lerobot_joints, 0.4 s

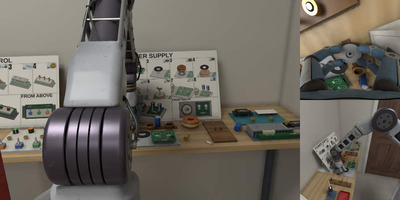R joints -30 48 89 -1 43 16, 839 310 17, 1 -1 -100, 97 25 0, 34, tips 18 -25 130, 18 25 130, -18 25 130, -18 -25 130. Torso joints 380. Base. Camera -15 -300 476, 81 49 -32, 51 -86 -2
{"j1.pos": -29.9, "j2.pos": 47.9, "j3.pos": 88.8, "j4.pos": -1.1, "j5.pos": 43.4, "j6.pos": 16.2, "grip.pos": 27, "thumb_x.pos": 18.5, "thumb_y.pos": -24.8, "thumb_z.pos": 130.0, "index_x.pos": 18.4, "index_y.pos": 25.4, "index_z.pos": 129.7, "middle_x.pos": -18.4, "middle_y.pos": 24.8, "middle_z.pos": 129.6, "ring_x.pos": -18.4, "ring_y.pos": -25.0, "ring_z.pos": 129.6, "t1.pos": 380.0, "forward.pos": 0.0, "left.pos": 0.0, "turn_left.pos": 0.0}

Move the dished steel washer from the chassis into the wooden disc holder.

{"j1.pos": -29.9, "j2.pos": 48.4, "j3.pos": 88.9, "j4.pos": -1.1, "j5.pos": 42.5, "j6.pos": 16.1, "grip.pos": 15, "thumb_x.pos": 18.5, "thumb_y.pos": -21.9, "thumb_z.pos": 128.8, "index_x.pos": 18.4, "index_y.pos": 20.6, "index_z.pos": 128.4, "middle_x.pos": -18.4, "middle_y.pos": 21.7, "middle_z.pos": 128.5, "ring_x.pos": -18.4, "ring_y.pos": -21.5, "ring_z.pos": 128.5, "t1.pos": 380.0, "forward.pos": -0.2, "left.pos": -0.2, "turn_left.pos": 0.0}
